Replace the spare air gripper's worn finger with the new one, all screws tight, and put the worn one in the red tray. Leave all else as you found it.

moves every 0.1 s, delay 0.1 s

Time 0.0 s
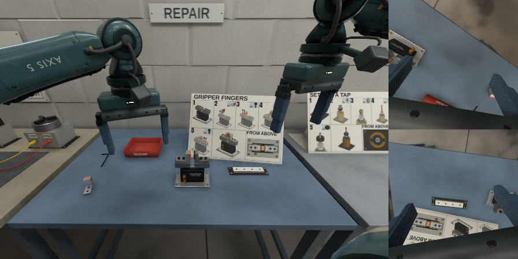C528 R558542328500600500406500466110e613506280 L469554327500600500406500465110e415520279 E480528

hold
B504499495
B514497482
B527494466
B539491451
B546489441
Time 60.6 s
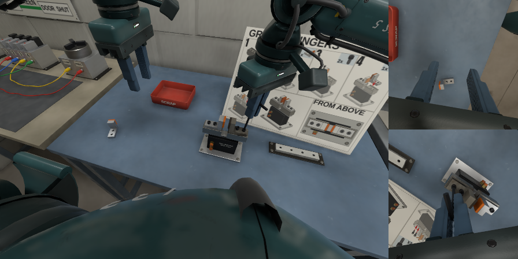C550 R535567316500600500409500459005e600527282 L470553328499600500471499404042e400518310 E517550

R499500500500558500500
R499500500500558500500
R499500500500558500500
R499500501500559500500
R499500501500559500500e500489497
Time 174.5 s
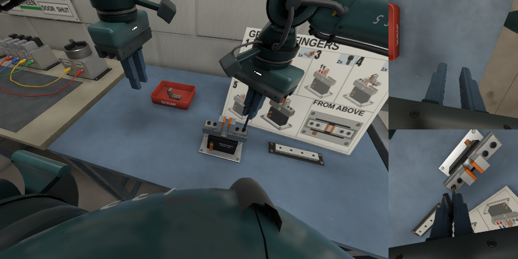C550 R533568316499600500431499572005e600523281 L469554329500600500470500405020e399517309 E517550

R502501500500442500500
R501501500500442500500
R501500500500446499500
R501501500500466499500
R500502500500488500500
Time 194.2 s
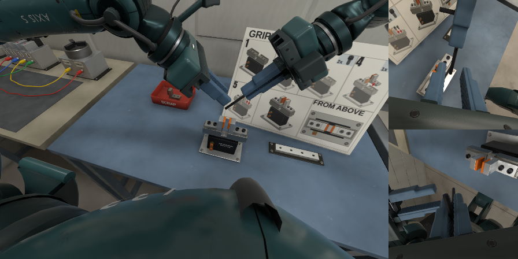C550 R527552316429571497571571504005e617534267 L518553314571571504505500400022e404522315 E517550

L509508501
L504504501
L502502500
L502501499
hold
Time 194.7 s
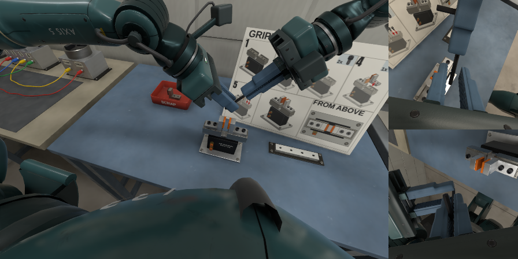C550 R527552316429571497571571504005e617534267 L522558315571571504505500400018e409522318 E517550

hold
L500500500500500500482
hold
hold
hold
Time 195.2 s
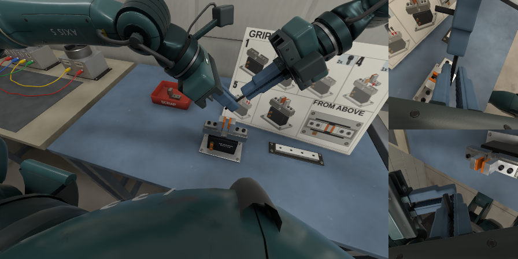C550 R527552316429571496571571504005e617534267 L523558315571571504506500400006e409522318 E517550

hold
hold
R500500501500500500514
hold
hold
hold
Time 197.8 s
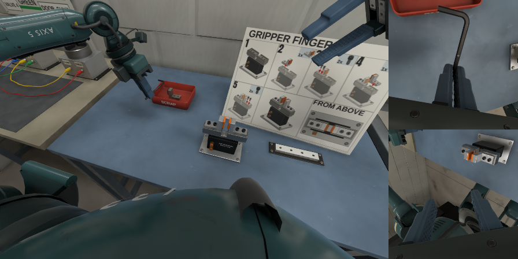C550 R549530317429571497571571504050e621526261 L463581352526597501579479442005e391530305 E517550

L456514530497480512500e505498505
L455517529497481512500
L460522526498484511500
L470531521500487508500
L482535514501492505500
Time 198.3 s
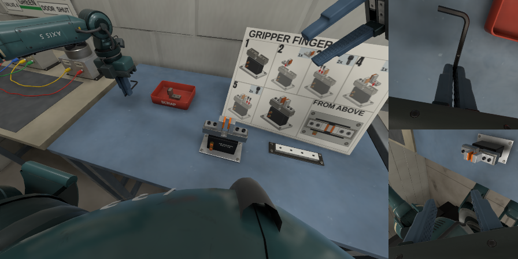C550 R549530317429571497571571504050e621526261 L439591368505600499597495475005e393531307 E517550

L492535506501496503500
L499528502
L502519500
L502510499
L501505499
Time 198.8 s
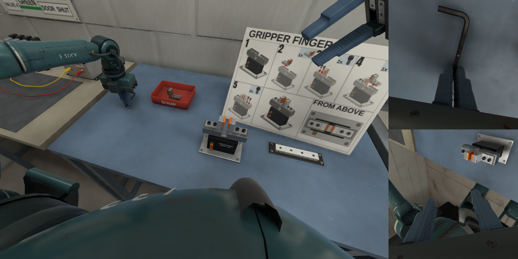C550 R549530317429571497571571504050e621526261 L434607372500600500599500483005e395535310 E517550

L501503500
L501502500
L500501500
hold
hold
L500501500500500500515
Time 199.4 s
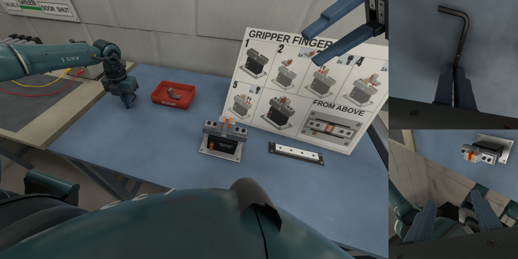C550 R549530317429571497571571504050e621526261 L434609372500600500599500483005e395536310 E517550

hold
hold
hold
hold
hold
L501496500
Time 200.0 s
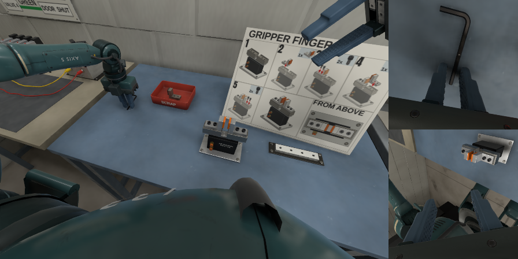C550 R549530317429571497571571504050e621526261 L434609372500600500599500483019e395536310 E517550

L501488499
L500474498500500500530
L500459496e496485495
L499450494
L498449490
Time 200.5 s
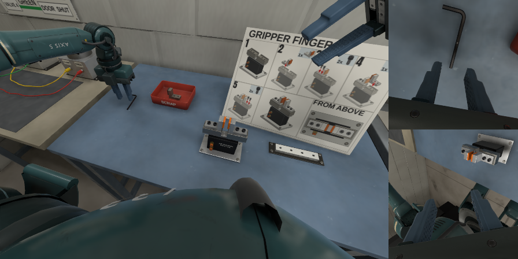C550 R549530317429571497571571504050e621526261 L434595370500600500599500483038e394532308 E517550

L498455489
L497462489
L497472491
L498481493
L498490496
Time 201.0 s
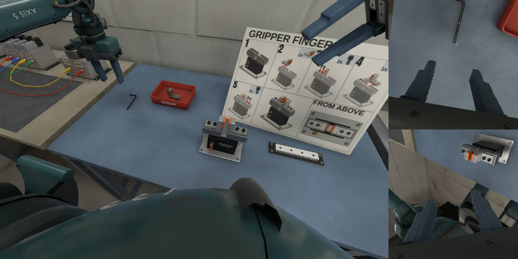C550 R549530317429571497571571504050e621526261 L433574365500600500599500483050e390527304 E517550

L499496498
hold
hold
hold
hold
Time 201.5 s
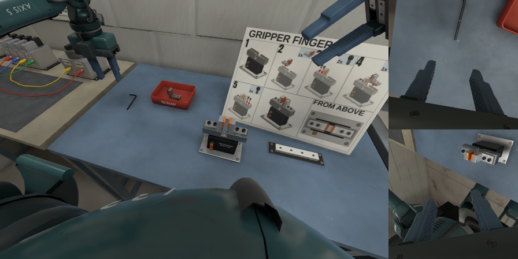C550 R549530317429571497571571504050e621526261 L432572364500600500599500483050e390527303 E517550

hold
hold
hold
hold
hold
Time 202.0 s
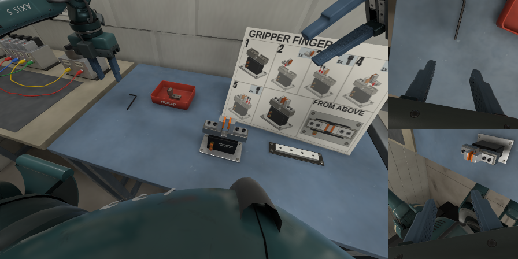C550 R549530317429571497571571504050e621526261 L433572364500600500599500483050e390527303 E517550

done
